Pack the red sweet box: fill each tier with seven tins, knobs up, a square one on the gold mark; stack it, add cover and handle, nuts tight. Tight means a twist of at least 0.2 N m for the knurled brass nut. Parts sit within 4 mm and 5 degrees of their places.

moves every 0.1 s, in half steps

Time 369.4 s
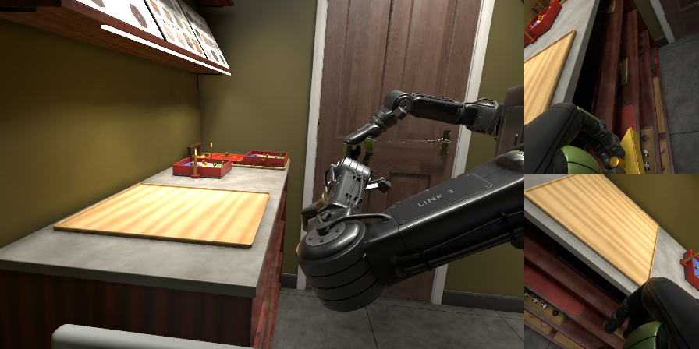C512 R570550493501600500401501513007t515531624i515563626m506543574r490541566l479539560e669509503 L539588437499600500533500406004t515462624i523442625m506445625r490457556l478458551e523550341

R494496479500490500500 L492436532
R494496479500490500500 L494436532
R494498479500490502500 L493436530500502500500
R494498479500488502500 L493434530e491456538
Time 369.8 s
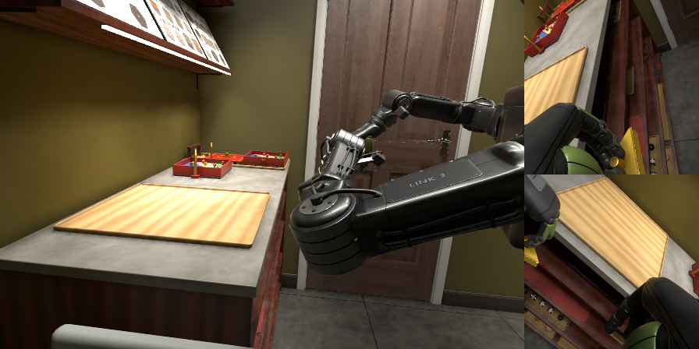C512 R569550488500600500400500504007t515531624i515563626m506543574r490541566l479539560e667509504 L537574445499600500533500406004t515462624i523442625m506445625r490457556l478458551e521544350

R494498479500488500500 L493434528e488446535
R494496481500490500500 L495438525e492450532
R495496483500492500500 L496448521500502500500
R497496484500494500500 L497456517
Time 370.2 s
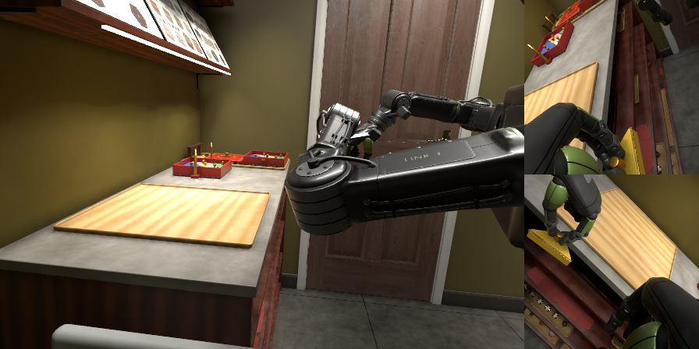C512 R567550485500600500400500497007t515531624i515563626m506543574r490541566l479539560e665508505 L535561451499600500532500405004t515462624i523442625m506445625r490457556l478458551e520533357

R498498488500496500500 L498468513
R498498490 L499476506
R499498494500498500500 L498486502
hold
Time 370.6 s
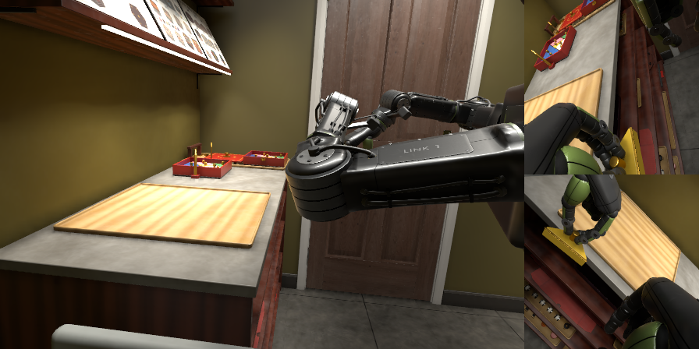C512 R567550483500600500400500494007t515531624i515563626m506543574r490541566l479539560e664508505 L535556454499600500532500405004t515462624i523442625m506445625r490457556l478458551e520531360

hold
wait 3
R503498495 L503498495
R505498495
hold
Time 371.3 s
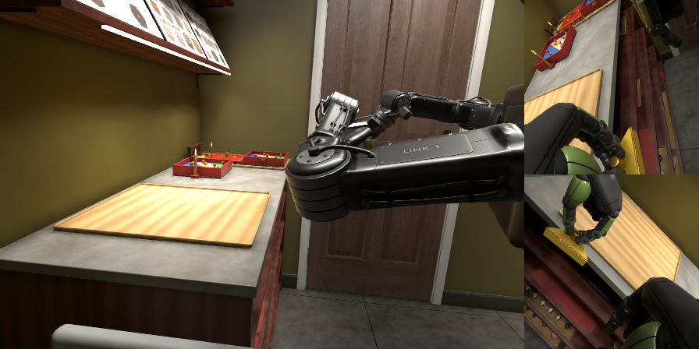C512 R567550483500600500400500494007t515531624i515563626m506543574r490541566l479539560e664508505 L535556454499600500532500405004t515462624i523442625m506445625r490457556l478458551e520531360

hold
hold
B501499500
B503496499
B507492498
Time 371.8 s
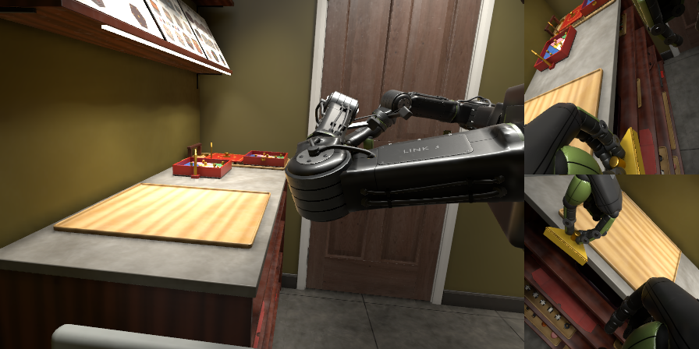C512 R567550483500600500400500494007t515531624i515563626m506543574r490541566l479539560e664508506 L535556454499600500532500405004t515462624i523442625m506445625r490457556l478458551e520531361

L500498500 B511487497
B515483497
B518479496
R500498500 B521474495
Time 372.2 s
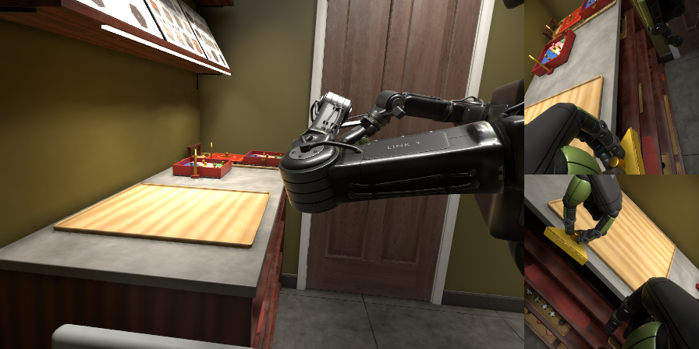C512 R566550493500600500400500495007t515531624i515563626m506543574r490541566l479539560e664508514 L534556464499600500531500405004t515462624i523442625m506445625r490457556l478458551e517531371

B525470494
B528467494
B531464493
B534460492
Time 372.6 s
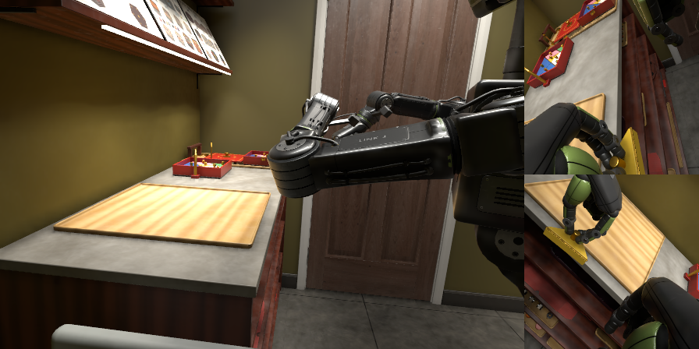C512 R564550512500600500400500497007t515531624i515563626m506543574r490541566l479539560e662508531 L531556484499600500529500404004t515462624i523442625m506445625r490457556l478458551e513531390

B536457491
B538454491
B541451491
B543449490
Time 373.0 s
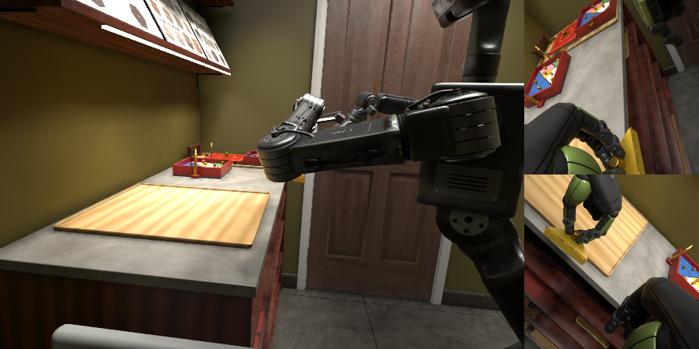C512 R563550539500600500400500500007t515531624i515563626m506543574r490541566l479539560e661508555 L529556511499600500526500403004t515462624i523442625m506445625r490457556l478458551e508531418

B544447490
B545446489
Lt503491497i499508497 B546445489
B547444489
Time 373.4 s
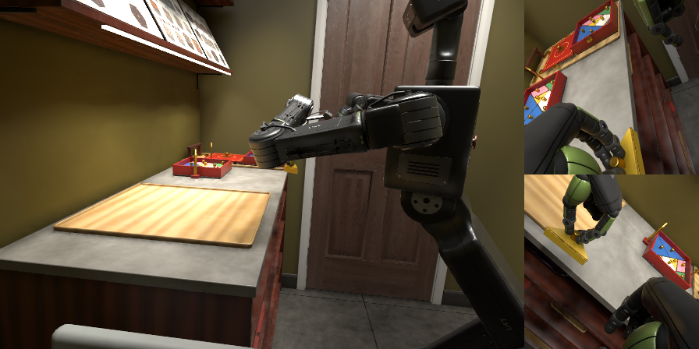C512 R561550571500600500400500503007t515531624i515563626m506543574r490541566l479539560e660508584 L527556544499600500523500403004t515462624i524442625m506445625r490457556l478458551e503531452

B548443489
B548442489
B548443489
B547443489
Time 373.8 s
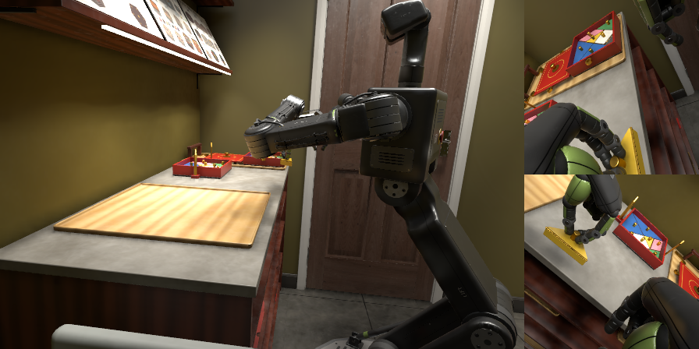C512 R561550604500600500400500506007t515531624i515563626m506543574r490541566l479539560e660508614 L525556579499600500520500402004t516462624i524442625m506445625r490457556l478458551e499531487

B547444489
B546445489
B545447489
B543448490
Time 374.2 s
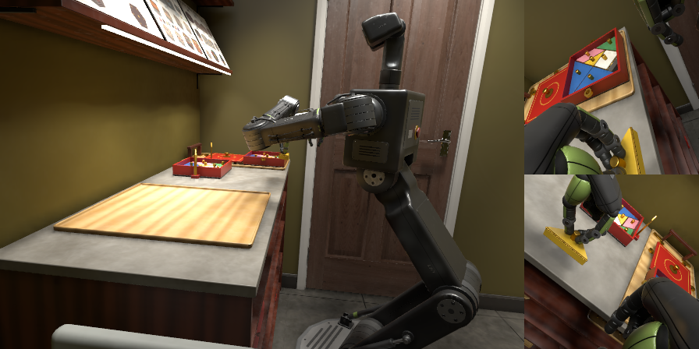C512 R562550637500600500400500510007t515531624i515563626m506543574r490541566l479539560e662508643 L526556612499600500517500401004t516462624i524442625m506445625r490457556l478458551e496531522

B541450491
B539453491
B537456491
B535459492
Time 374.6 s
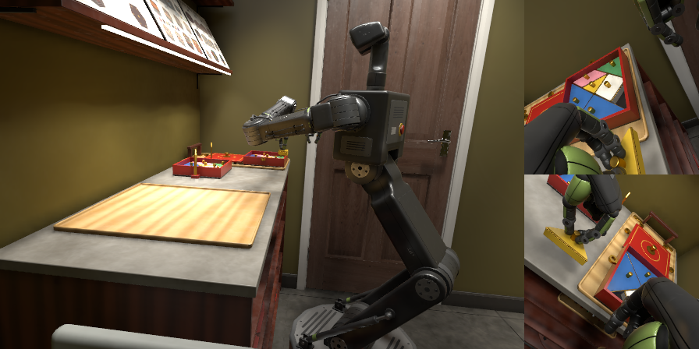C512 R564550665500600500401500512007t515531624i515563626m506543574r490541566l479539560e663508668 L527556641499600500514500401004t516462624i524442625m506445625r490457556l478458551e495531551

B532462493
B529465493
B526469494
B523473494
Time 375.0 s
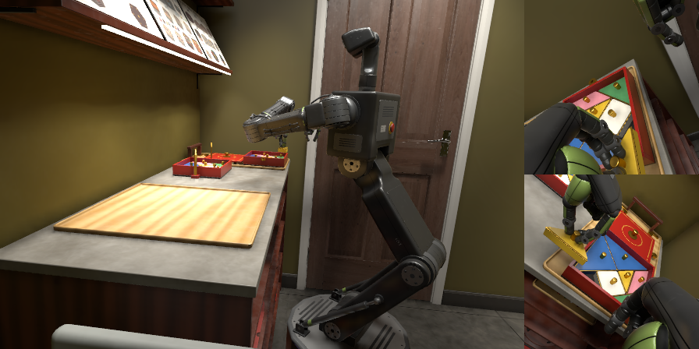C512 R565550685500600500401500514007t515531624i515563626m506543574r490541566l479539560e665508687 L528556663499600500512500401004t516462624i524442625m506445625r490457556l478458551e494531573

B519477495
B516481496
B513486498
B509490498
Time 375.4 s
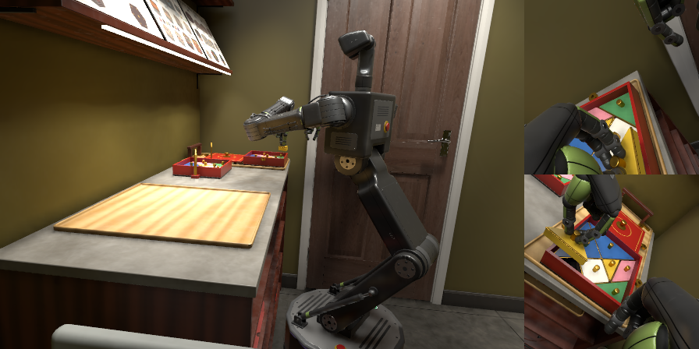C512 R567550697500600500401500516007t515531624i515563626m506543574r490541566l479539560e666508697 L529556675499600500511500401004t516462624i524442625m506445625r490457556l478458551e494531586

B505494499
hold
hold
hold
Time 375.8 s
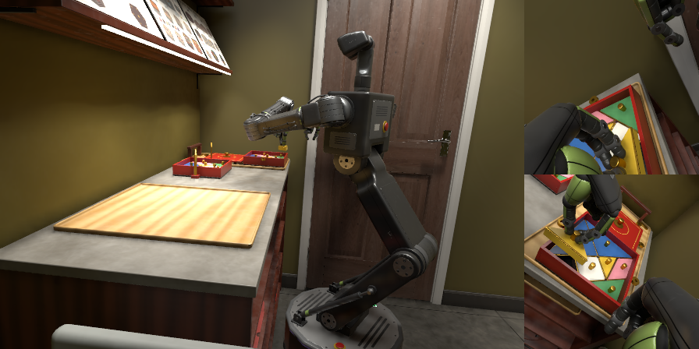C512 R567550698500600500401500516007t515531624i515563626m506543574r490541566l479539560e666508699 L529556677499600500510500401004t516462624i524442625m506445625r490457556l478458551e494531588

hold
Lt501491497m500501499
hold
hold
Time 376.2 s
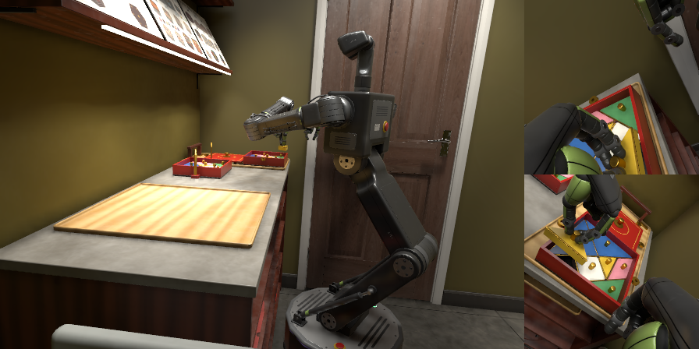C512 R567550699500600500401500516007t515531624i515563626m506543574r490541566l479539560e666508699 L529556677499600500510500401004t515462624i524442625m506445625r490457556l478458551e494531588

hold
hold
L500500498
L498502500
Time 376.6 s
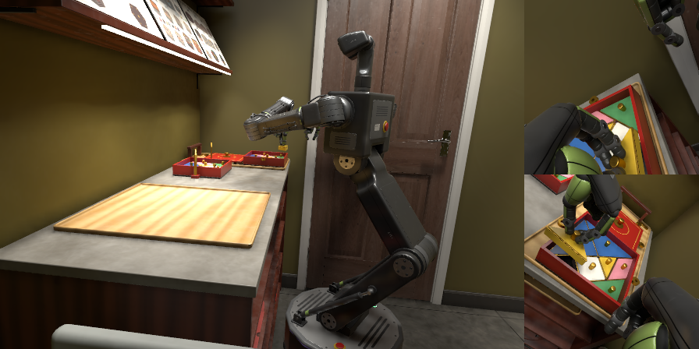C512 R567550698500600500401500516007t515531624i515563626m506543574r490541566l479539560e666508699 L529556677499600500510500401004t515462624i524442625m506444625r490457556l478458551e494531588

L496504503500498500500
L496504503
L496506503500498500500
L494506503500498500500
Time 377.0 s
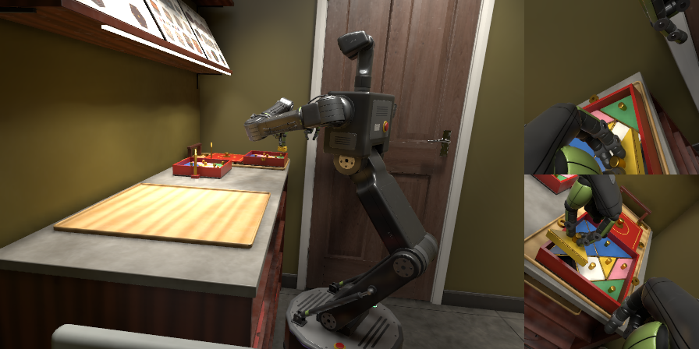C512 R567550699500600500401500516007t515531624i515563626m506543574r490541566l479539560e666508699 L528558678499600500512500401004t515462624i524442625m506444625r490457556l478458551e494531589

L494506503500496500500
L494506503
L494506503502498500500
L494506503502498500500
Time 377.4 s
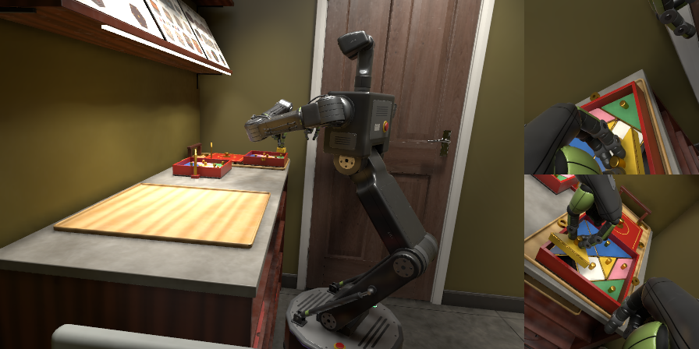C512 R567550699500600500401500516007t515531624i515563626m506543574r490541566l479539560e666508699 L527560679499600500514500401004t515462624i524442625m506444625r490457556l478458551e495532589

L494506503
L496506503500498500500
L496506501
L498508500
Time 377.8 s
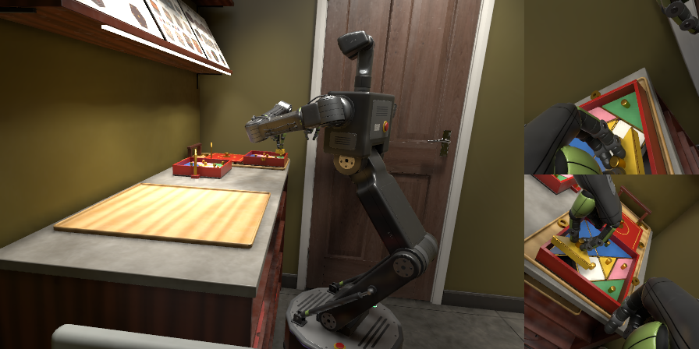C512 R567550699500600500401500516007t515531624i515563626m506543574r490541566l479539560e666508699 L526561680499600500515500401004t515462624i524442625m506444625r490457556l478458551e495533589

L498510500
L498508500500498500500
L498508500
L500508500
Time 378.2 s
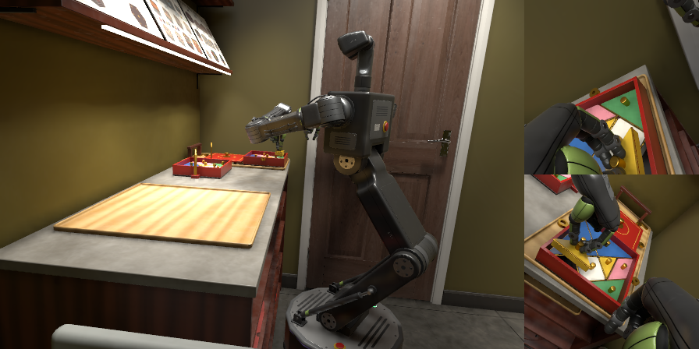C512 R567550699500600500401500516007t515531624i515563626m506543574r490541566l479539560e666508699 L525564681499600500516500401004t515462624i524442625m506444625r490457556l478458551e496534589

L500510498
L499508496
L499508496t503491497
L502510498
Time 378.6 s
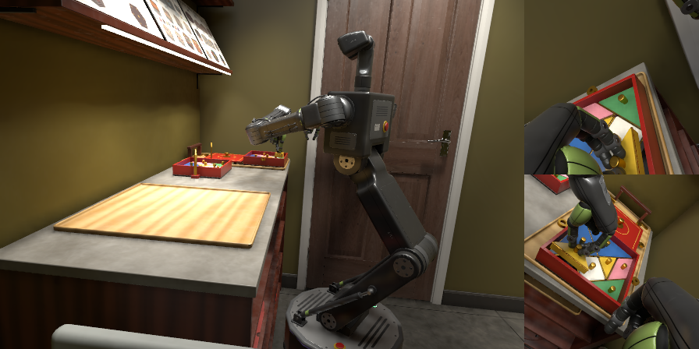C512 R567550699500600500401500516007t515531624i515563626m506543574r490541566l479539560e666508699 L525566681499600500516500401004t515462624i524442625m506444625r490457556l478458551e496535589

L502510498
L504508497
L503508495
L501506496
